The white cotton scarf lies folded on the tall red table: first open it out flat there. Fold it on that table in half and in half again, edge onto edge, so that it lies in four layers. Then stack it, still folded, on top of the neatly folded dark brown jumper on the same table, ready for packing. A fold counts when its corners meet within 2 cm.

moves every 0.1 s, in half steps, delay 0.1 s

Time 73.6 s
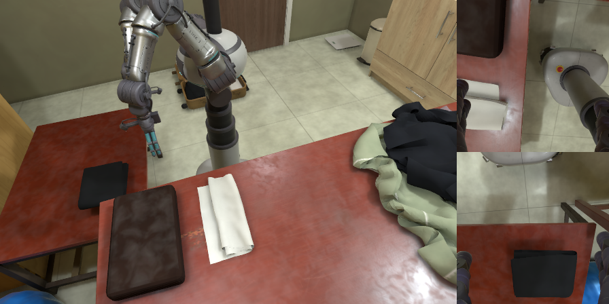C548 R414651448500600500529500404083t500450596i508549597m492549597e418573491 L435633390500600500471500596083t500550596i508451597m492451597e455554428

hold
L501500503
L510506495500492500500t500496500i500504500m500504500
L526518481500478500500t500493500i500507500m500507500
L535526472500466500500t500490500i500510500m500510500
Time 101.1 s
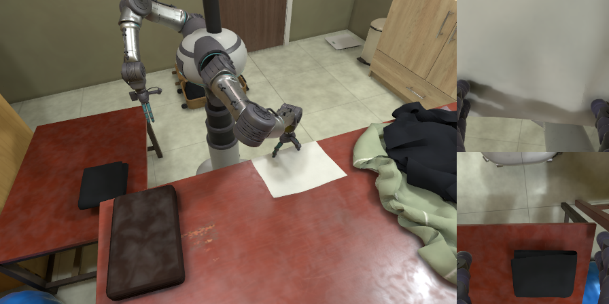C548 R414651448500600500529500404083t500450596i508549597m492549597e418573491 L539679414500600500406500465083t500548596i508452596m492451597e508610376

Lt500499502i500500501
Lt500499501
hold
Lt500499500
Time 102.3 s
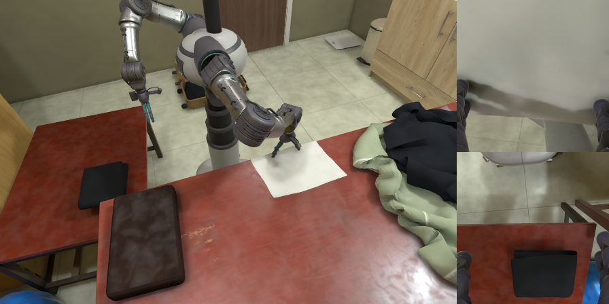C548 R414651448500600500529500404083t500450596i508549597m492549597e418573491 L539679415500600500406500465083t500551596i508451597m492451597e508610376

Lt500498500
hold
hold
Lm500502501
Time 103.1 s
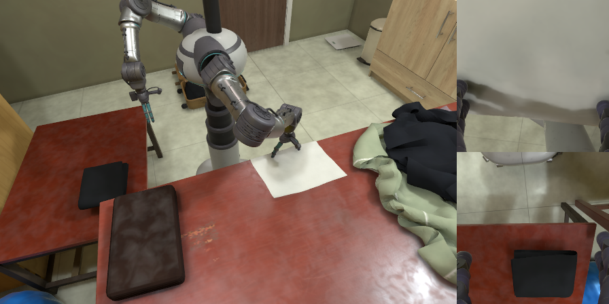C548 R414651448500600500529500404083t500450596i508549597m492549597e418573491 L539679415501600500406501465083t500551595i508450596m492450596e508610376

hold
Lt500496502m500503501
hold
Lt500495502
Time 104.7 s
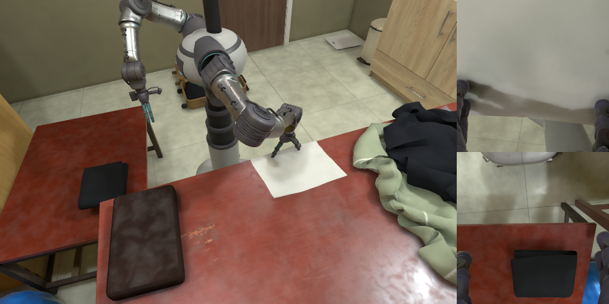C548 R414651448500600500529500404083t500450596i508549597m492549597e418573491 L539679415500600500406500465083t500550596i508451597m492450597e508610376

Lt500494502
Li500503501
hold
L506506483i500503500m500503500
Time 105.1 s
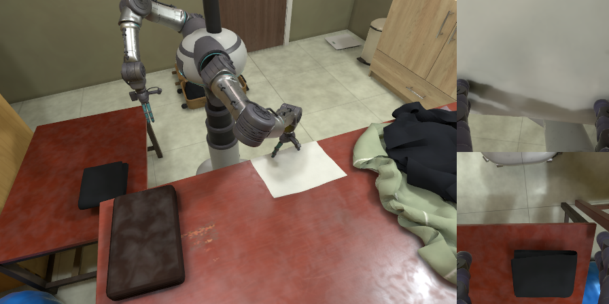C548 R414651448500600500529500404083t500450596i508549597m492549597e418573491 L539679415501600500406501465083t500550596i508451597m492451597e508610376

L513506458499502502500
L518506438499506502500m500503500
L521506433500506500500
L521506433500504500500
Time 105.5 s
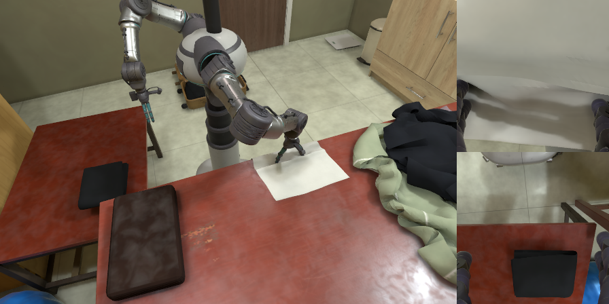C548 R414651448500600500529500404083t500450596i508549597m492549597e418573491 L542679404500600500405500467083t500548597i508451597m492452596e505607375

L521506433498504499500t500497501m500502501
L522506431498504499500
L520506431500506500500t500498501i500502501m500501501
L520506433
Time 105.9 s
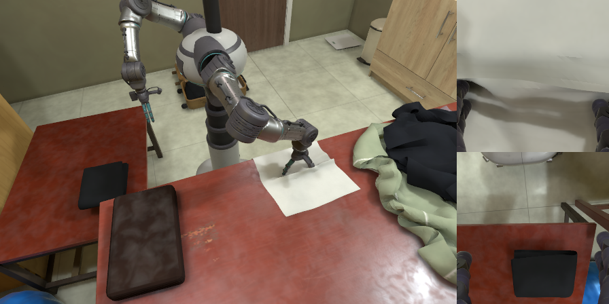C548 R414651448500600500529500404083t500450596i508549597m492549597e418573491 L547679390500600500404500471083t500549596i508451596m492451596e504605374

L518506432500504500500t500498501
L515506433500506500500
L513504433498508499500
L511504432498510499500
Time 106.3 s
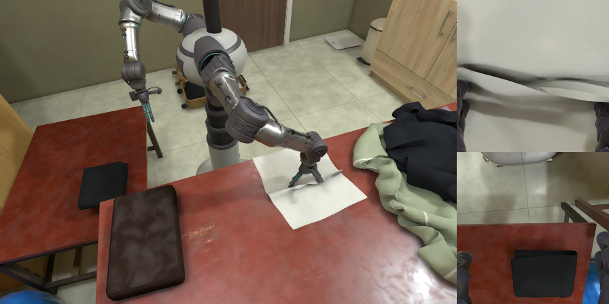C548 R414651448500600500529500404083t500450596i508549597m492549597e418573491 L550679377500600500403500475083t500550596i508450596m492450596e504605374

L510506431500512500500m500503502
L510506431500512500500
L508504431500512500500i500503502
L505506432499512502500
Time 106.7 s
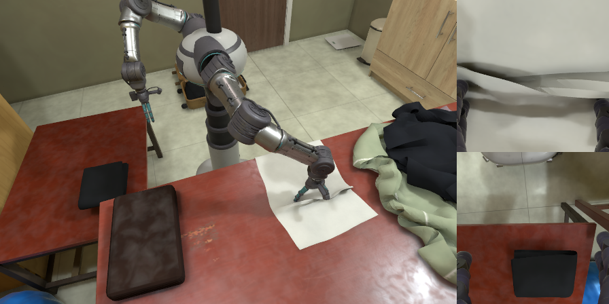C548 R414651448500600500529500404083t500450596i508549597m492549597e418573491 L552679362500600501401500483083t500550596i508450597m492450597e506608375

L503506431497512501500
L496506433496514501500m500504501
L489506435494516500500t500498500
L483504441489518500500i500505501
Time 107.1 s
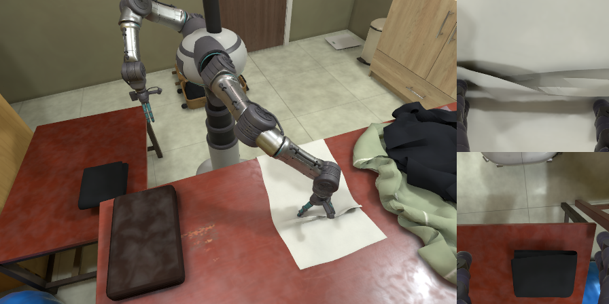C548 R414651448500600500529500404083t500450596i508549597m492549597e418573491 L552679349500600498400500493083t500549596i508450597m492450597e509612377

L480504444485520501500m500504501
L474504446482522502500t500499501
L469504449480522502500t500500501
L467504450480522502500m500505502
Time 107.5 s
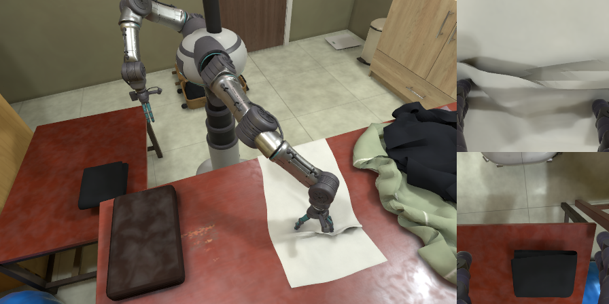C548 R414651448500600500529500404083t500450596i508549597m492549597e418573491 L547679337499599486400500508083t500549596i508453597m492449596e509613377

L466504452482522502500i500501500
L465504456483522500500t500499500i500498499m500506502
L462504459483520500500t500499500i500497499m500506503
L456504461487520500500m500506503
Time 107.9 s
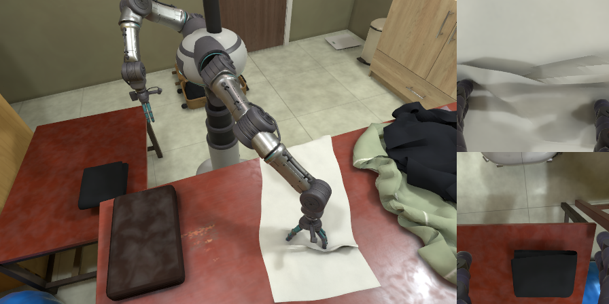C548 R414651448500600500529500404083t500450596i508549597m492549597e418573491 L539679328496596474403502524083t500550596i508453597m492450596e508613376

L454504467496518501500
L452504474502516501500i500499500m500506503
L450506478504514499500
L447504481503516499500m500507502
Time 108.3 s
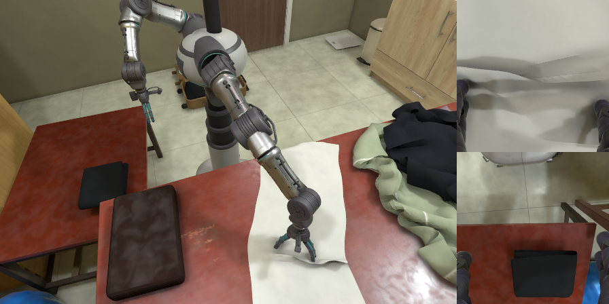C548 R414651448500600500529500404083t500450596i508549597m492549597e418573491 L529679322493596474406502535083t500550596i508451597m492449597e506613375

L448504484503516499500m500508502
L447504483504514499500
L448506484504514499500t500498501
L462504489503512499500
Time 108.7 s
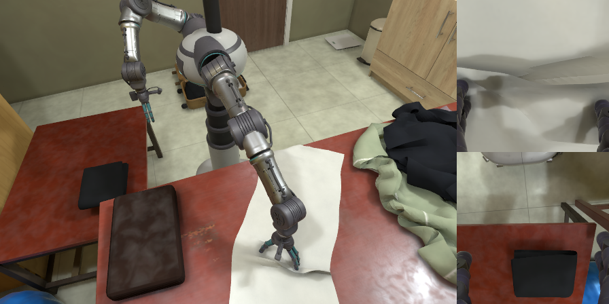C548 R414651448500600500529500404083t500450596i508549597m492549597e418573491 L518679318491597477411502545083t500550596i508451597m492451596e504613374

L480504495
Lt500498501
hold
Lt500498501
L501482503m500505502
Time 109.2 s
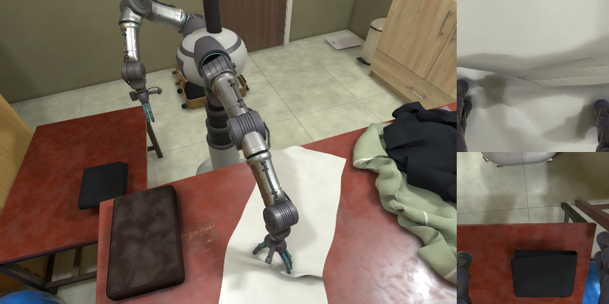C548 R414651448500600500529500404083t500450596i508549597m492549597e418573491 L516679318490597478412502548083t500549596i508451597m492452597e503613374

L502448507t500497501
L509440529502500501500t500500501m500500501e465416492
L527458562505498498500t500502500m500496499e461422497
L540480586508496496500t500502499m500495498e473436503
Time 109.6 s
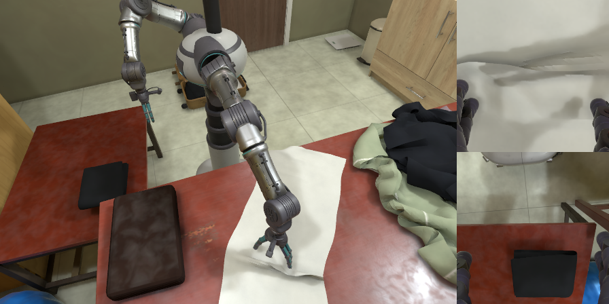C548 R414651448500600500529500404083t500450596i508549597m492549597e418573491 L517670322490597479412502548083t500548597i508451597m492455598e497598373

L543492596507494498500t500501499e481454506
L542498598509494499500e485470505
L542500598510496497500e489484502
L542500598510496497500e495490502
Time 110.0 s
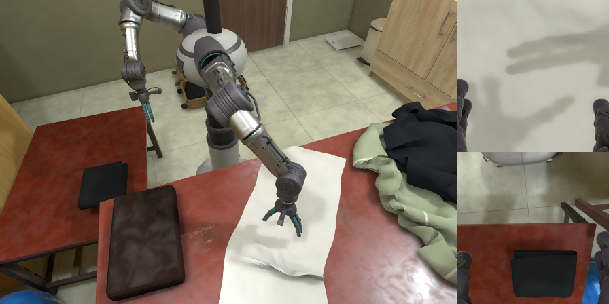C548 R414651448500600500529500404083t500450596i508549597m492549597e418573491 L527668342493599484410501544083t500550596i508451597m492451597e494590374

L543500596508496496500e504496501
L541500595508496496500
L542500598510496497500
L542500598510496497500
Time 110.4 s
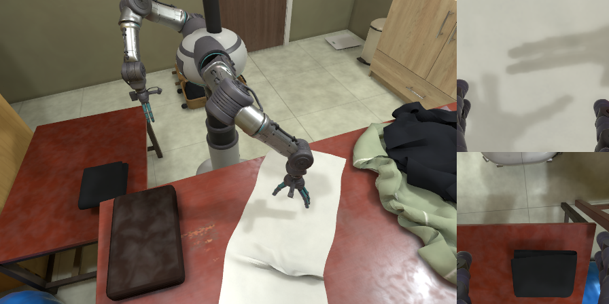C548 R414651448500600500529500404083t500450596i508549597m492549597e418573491 L536668363496599490409501541083t500550596i508451597m492451597e496590374

L542502598510496497500e520534497
L541500595510496497500
L543500596508496496500
L537510587507496498500
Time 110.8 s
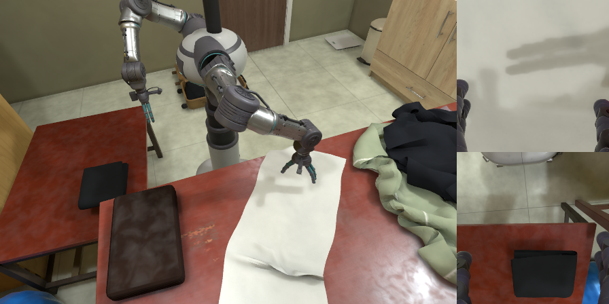C548 R414651448500600500529500404083t500450596i508549597m492549597e418573491 L545668384499600496408500538083t500550596i508451597m492451597e501598374

L532526573507496498500
L522540546
L508548520
L501542504
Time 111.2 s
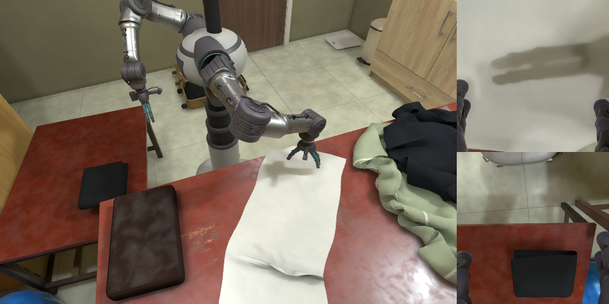C548 R414651448500600500529500404083t500450596i508549597m492549597e418573491 L551675397500600500407500536083t500550596i508451597m492451597e507607375

L500524500
L501512498500502500500
L500506494500508500500
L503504484500516500500
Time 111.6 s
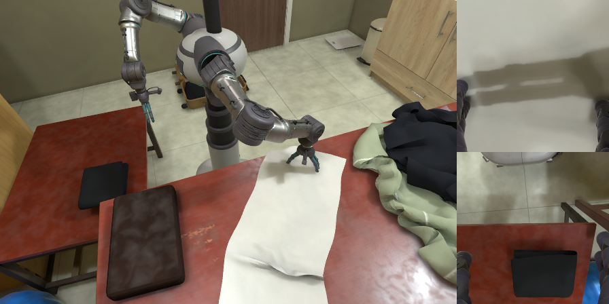C548 R414651448500600500529500404083t500450596i508549597m492549597e418573491 L551679397500600500407500538083t500551595i508450596m492450596e508609376

L507504475500528500500
L509504469500536500500t500498501m500501501
L511504468500538500500i500501501
L515504469500536500500t500497502
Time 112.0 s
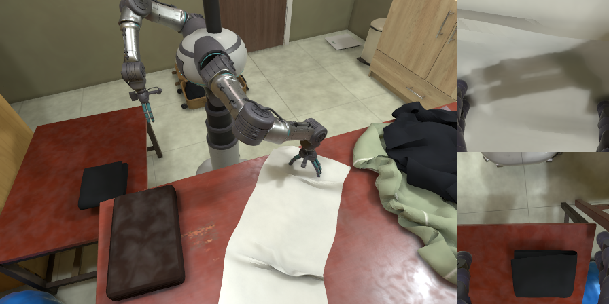C548 R414651448500600500529500404083t500450596i508549597m492549597e418573491 L553679392500600500417500556083t500552595i508450596m492450597e508608375

L521504471500536500500
L526506475502538501500t500496501i500501500m500501500
L533506480502538501500t500496501m500501500
L536506483499538502500t500495501
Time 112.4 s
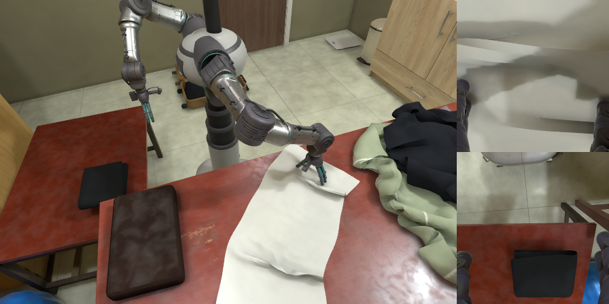C548 R414651448500600500529500404083t500450596i508549597m492549597e418573491 L558679387500600500435500576083t500551596i508451597m492451597e510611377

L539506486499538502500
L544504490500536500500
L551506495500532500500t500496502
L553506500500530500500
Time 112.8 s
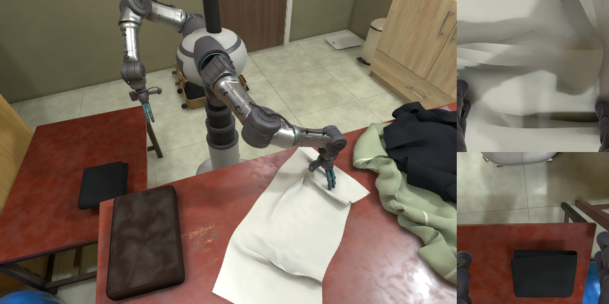C548 R414651448500600500529500404083t500450596i508549597m492549597e418573491 L566679384500600500458500591083t500550595i508451597m492451597e516617381

L554504504500530500500
L540504506500522500500
L520506503500510500500
hold
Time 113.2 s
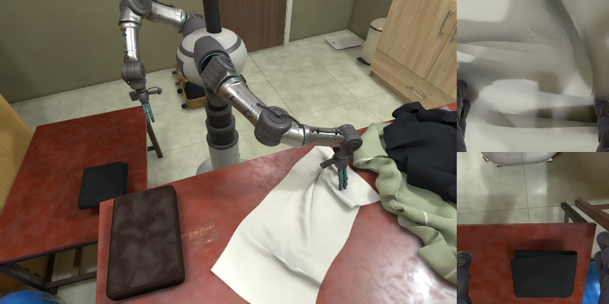C548 R414651448500600500529500404083t500450596i508549597m492549597e418573491 L576679385500600500474500597083t500550596i508450596m492451597e522621386

Lt500496502i500502501
hold
L503506499500502500500
L517506495500510500500
L529502491500518500500
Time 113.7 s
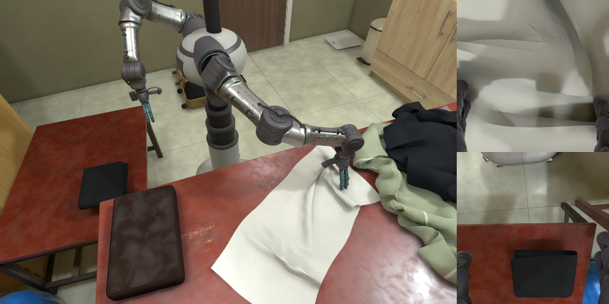C548 R414651448500600500529500404083t500450596i508549597m492549597e418573491 L576679385500600500476500597083t500550596i508451597m492451597e524622388

L526480492500518500500
L513456492500510500500
L488444479497500501500t500500499i500499500
L465446462494492504500t500503499m500499500
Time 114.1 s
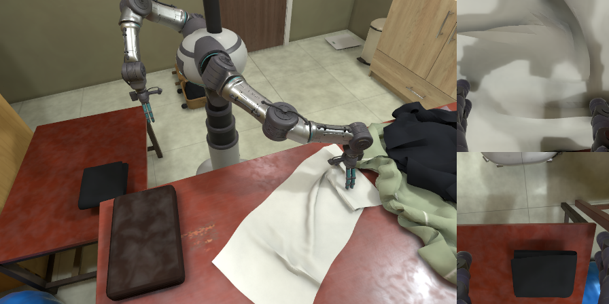C548 R415651448500600500529500404083t500450596i508549597m492549597e418573491 L580673383500600500485500599083t500547598i508452597m492451597e525619388

L442468443493484508500
L427490430493478513500
L422498426493476513500
L422500426492476512500
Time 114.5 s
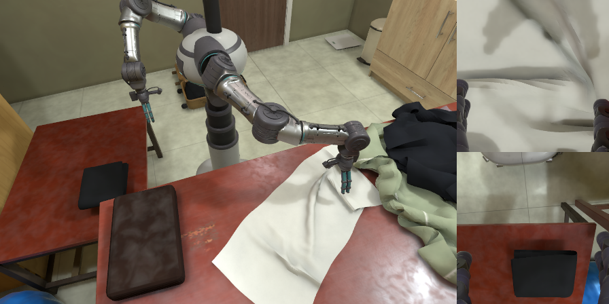C548 R414651448500600500529500404083t500450596i508549597m492549597e418573491 L567667370493600495473503596083t500550596i508450597m492450597e515612379

L421500423492478512500
L421500423492478512500
L421500423492476512500
L420502425492476512500
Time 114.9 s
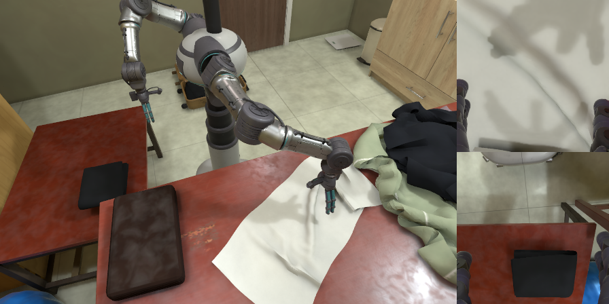C548 R414651448500600500529500404083t500450596i508549597m492549597e418573491 L550667353486598487456506590083t500550596i508450597m492450597e505605374

L422502426492478512500e473472493
L423500424491478514500e480472497
L423498424491478514500
L420500425492476512500
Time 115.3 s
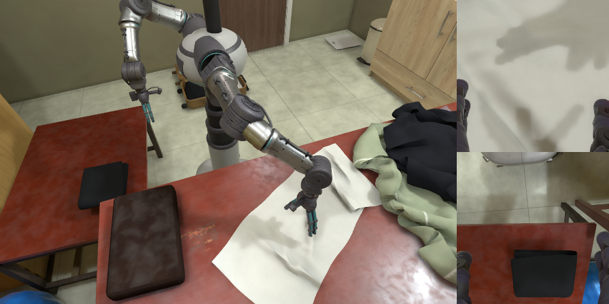C548 R414651448500600500529500404083t500450596i508549597m492549597e418573491 L532668337480595478441506580083t500550596i508450597m492450597e500600373

L420502425492476512500
L422500426492476512500
L423500424492478512500
L427500430492480510500
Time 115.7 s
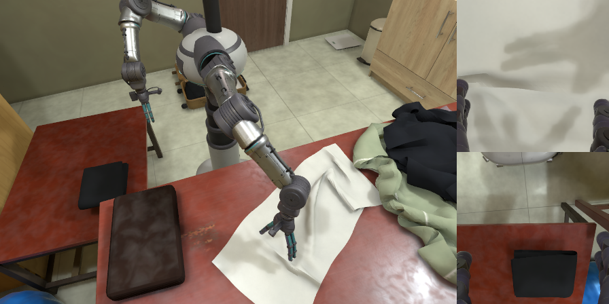C548 R414651448500600500529500404083t500450596i508549597m492549597e418573491 L515668320477592468427505568083t500550596i508450597m492450597e497600373

L456500457495486507500
L484500484
L498500499499498502500
hold
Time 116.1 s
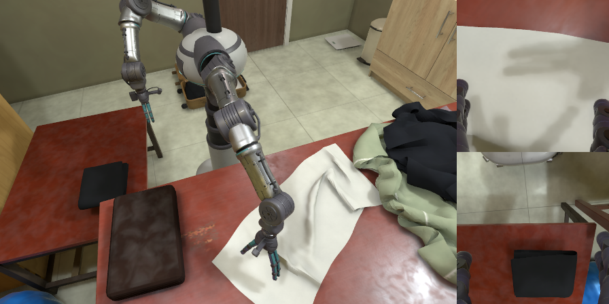C548 R414651448500600500529500404083t500450596i508549597m492549597e418573491 L507668312476590464422504562083t500550596i508450597m492450597e497603372

hold
L514526503492506506500
L523550506486510510500
L521550505486508510500
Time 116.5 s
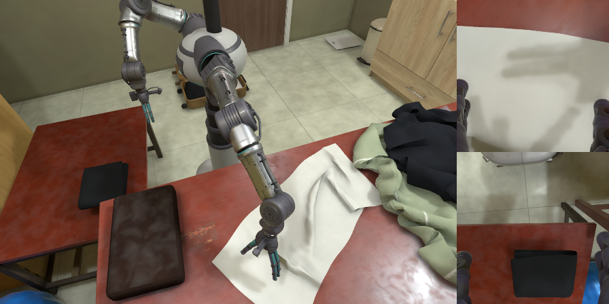C548 R414651448500600500529500404083t500450596i508549597m492549597e418573491 L509672313472588461423504564083t500550596i508450597m492450597e501608373

L516538503489504507500
L508524501
L501512503500502500500
L491504507506504494500t500499500
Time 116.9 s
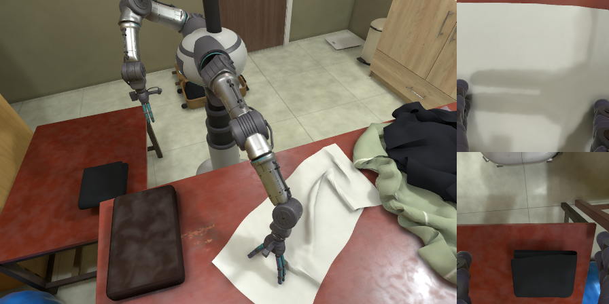C548 R414651448500600500529500404083t500450596i508549597m492549597e418573491 L511678313467584456425505566083t500551596i508450597m492450597e505614375

L480504514515506488500m500501500
L472506520522510480500
L466504524525512477500m500503501
L463504527526512475500t500499500m500503501
